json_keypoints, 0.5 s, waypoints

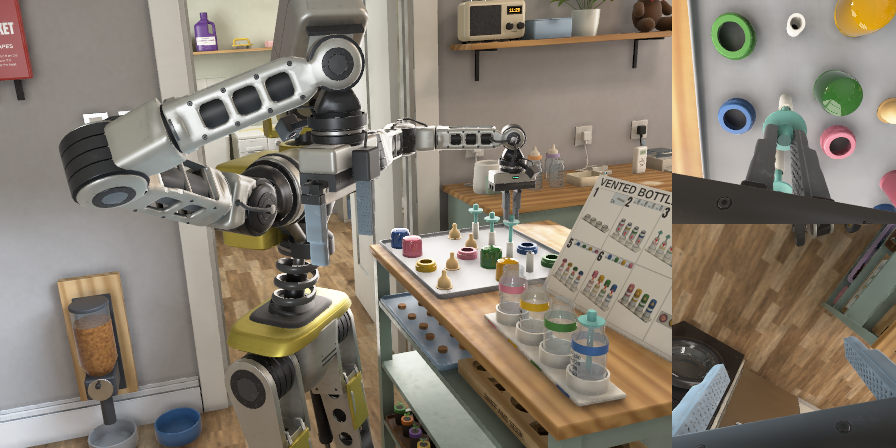R 304 -352 367, 0 0 -100, 0 100 0, 110. L 281 619 130, 0 0 -100, -81 -59 0, 14. Base. Camera 647 -977 598, -47 83 -28, 88 48 -6
{"right": {"points": [304.0, -352.4, 487.3, 304.1, -417.4, 367.3, 303.9, -287.4, 367.2]}, "left": {"points": [281.0, 619.0, 250.0, 266.9, 609.2, 130.0, 294.7, 629.4, 130.0]}, "base": [0.0, 0.0, 0.000]}

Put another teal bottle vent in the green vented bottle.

{"right": {"points": [304.5, -352.2, 487.3, 304.5, -417.2, 367.3, 304.3, -287.2, 367.3]}, "left": {"points": [300.6, 570.8, 339.1, 292.5, 564.7, 219.1, 309.0, 576.6, 219.1]}, "base": [-0.1, 0.0, 0.000]}
